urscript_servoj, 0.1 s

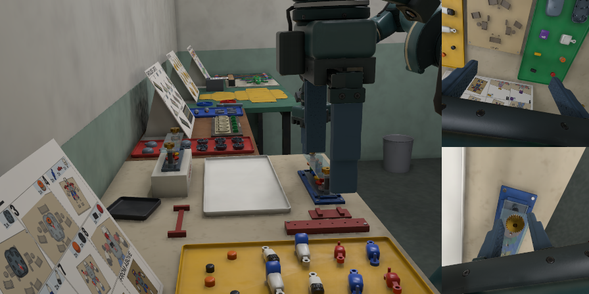R joints 23 106 -48 120 -88 62 80, 289 -459 81, 0 0 -100, -87 -50 0, 36. L joints -25 124 31 98 121 -87 24, 426 376 305, 0 0 -100, 0 100 0, 110. Torso joints 384. Base. Camera 514 790 429, 2 -97 -26, -100 -1 -4
servoj([0.4037, 1.8551, -0.8433, 2.0980, -1.5423, 1.0781, 1.3955]) # right
rq_move(171) # right
servoj([-0.4394, 2.1691, 0.5407, 1.7053, 2.1039, -1.5223, 0.4109]) # left
rq_move(0) # left
set_torso([0.384])
set_base([0.000, 0.000, 0.0000])

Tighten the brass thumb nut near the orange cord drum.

servoj([0.4015, 1.8565, -0.8403, 2.1003, -1.5424, 1.0790, 0.9451]) # right
set_base([0.000, 0.000, -0.0001])
